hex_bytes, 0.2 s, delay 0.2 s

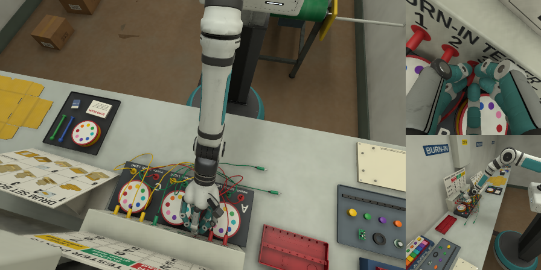R -55 677 -5, -17 62 -77, -86 28 42, 17, tips 0 -17 147, 15 -5 146, 10 13 147, -9 14 147, -16 -6 147. Base. Camera 819, -5 92 39, 100 6 0

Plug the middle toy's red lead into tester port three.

800800800800800800E9C8008008008008008008008008008008008007FF80E7F3800800800
